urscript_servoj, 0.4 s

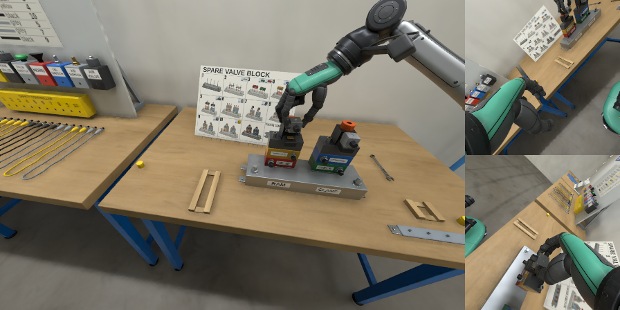R joints 97 56 -61 90 112 -89 -41, 527 -215 229, -1 -2 -100, 20 98 -2, 22, tips 14 30 123, 24 67 126, 5 68 124, -10 43 56, -22 42 51. L joints 99 124 -40 134 133 -84 -8, 269 329 302, -1 0 -100, -86 50 1, 55, tips 15 -12 124, 24 -81 125, 6 -82 126, -9 -40 66, -22 -39 59. Torso joints 176. Base. Camera 183 -11 429, 76 -10 -65, -11 -99 2
servoj([1.7011, 0.9785, -1.0569, 1.5622, 1.9590, -1.5583, -0.7086]) # right
rq_move(197) # right
set_thumb([0.014, 0.030, 0.123]) # right
set_index([0.024, 0.067, 0.126]) # right
set_middle([0.005, 0.068, 0.124]) # right
set_ring([-0.010, 0.043, 0.056]) # right
set_little([-0.022, 0.042, 0.051]) # right
servoj([1.7263, 2.1706, -0.7060, 2.3446, 2.3286, -1.4614, -0.1348]) # left
rq_move(110) # left
set_thumb([0.015, -0.012, 0.124]) # left
set_index([0.024, -0.081, 0.125]) # left
set_middle([0.006, -0.082, 0.126]) # left
set_ring([-0.009, -0.040, 0.066]) # left
set_little([-0.022, -0.039, 0.059]) # left
set_torso([0.176])
set_base([0.000, 0.000, 0.0000])

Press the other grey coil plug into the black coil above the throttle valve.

servoj([1.6787, 0.9977, -1.0583, 1.5819, 1.9539, -1.5195, -0.6511]) # right
rq_move(237) # right
set_thumb([0.019, 0.062, 0.109]) # right
set_index([0.022, 0.051, 0.121]) # right
set_middle([0.005, 0.050, 0.117]) # right
set_ring([-0.011, 0.042, 0.056]) # right
set_little([-0.021, 0.042, 0.051]) # right
set_thumb([0.015, -0.011, 0.124]) # left
set_middle([0.006, -0.082, 0.125]) # left
set_ring([-0.009, -0.040, 0.065]) # left
set_base([0.000, 0.000, -0.0002])
